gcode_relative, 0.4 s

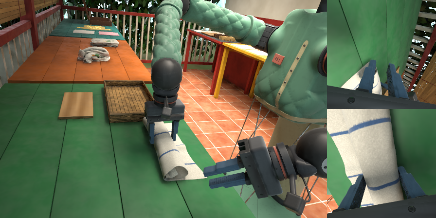R 767 205 839, -6 1 -100, 100 -4 -6, 60. L 744 454 904, 72 -43 -54, 47 -28 84, 22. Camera 986 750 1226, -32 -84 -44, -95 31 11

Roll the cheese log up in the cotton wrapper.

T1 G91 G1 X-5.6 Y-1.0 Z0.7 A-0.8 B-15.5 C0.1 S57.4
T2 G91 G1 X-0.1 Y0.0 Z0.0
